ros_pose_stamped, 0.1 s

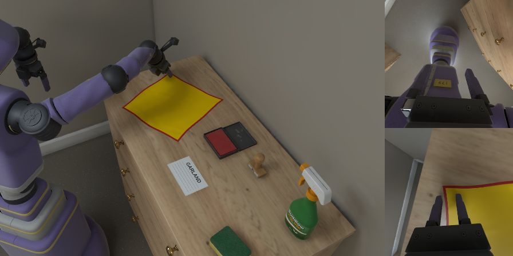R 539 -366 882, 45 -17 -88, -35 -94 0, 26. L 224 -35 988, 0 0 -100, 0 -100 0, 68. Camera -471 -773 1756, 65 19 -74, 30 -95 1
right_pose: {position: {x: 0.5395, y: -0.3664, z: 0.8822}, orientation: {x: 0.953, y: -0.174, z: 0.245, w: 0.045}}
right_gripper: {position: 0.0263}
left_pose: {position: {x: 0.2244, y: -0.0345, z: 0.9881}, orientation: {x: -1.000, y: 0.000, z: 0.001, w: 0.001}}
left_gripper: {position: 0.0680}

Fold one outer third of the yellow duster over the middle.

right_pose: {position: {x: 0.5395, y: -0.3665, z: 0.8770}, orientation: {x: 0.953, y: -0.173, z: 0.246, w: 0.048}}
left_pose: {position: {x: 0.2246, y: -0.0347, z: 0.9879}, orientation: {x: -1.000, y: 0.000, z: 0.001, w: 0.001}}
